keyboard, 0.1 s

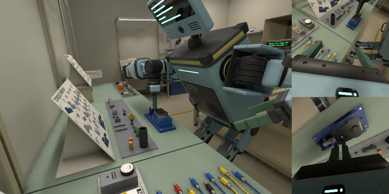R 33 275 752, -1 100 1, 3 1 -100, 11. L 254 173 352, -57 58 59, 72 0 69, 110. Base. Camera 368, -2 28 96, 100 6 0

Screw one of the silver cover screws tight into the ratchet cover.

R> s1 i1 q9
